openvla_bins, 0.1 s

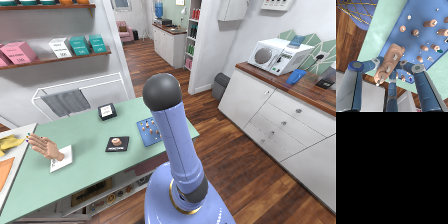R 24 71 774, 0 69 73, -43 -66 62, 19, tips 0 -29 147, 8 7 144, -10 7 143. Base. Camera 732, 0 -69 -72

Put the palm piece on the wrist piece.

127 125 126 128 128 128 6 128 128 128 129 128 128 127 128 128 128 128 128
